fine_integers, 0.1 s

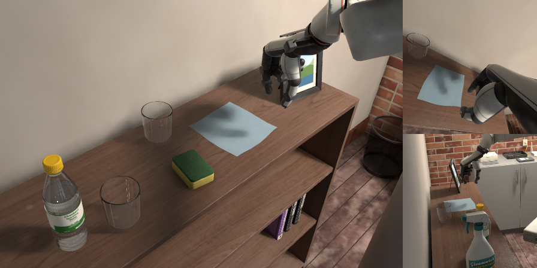R 541 189 1079, -1 -2 -100, 87 50 -1, 28, tips 22 31 177, 22 100 178, 9 62 105, -14 57 94, -31 56 85. Camera -340 378 1631, 79 0 -62, 3 -100 3
54133,18897,107866,15705,27180,-262,2818,2155,3139,17660,2181,9994,17817,864,6178,10523,-1424,5681,9367,-3053,5550,8501

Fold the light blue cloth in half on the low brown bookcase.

55695,22995,105388,14407,27948,17,2088,2155,3439,17660,2181,9794,17817,864,6178,10623,-1424,5781,9367,-2953,5551,8501
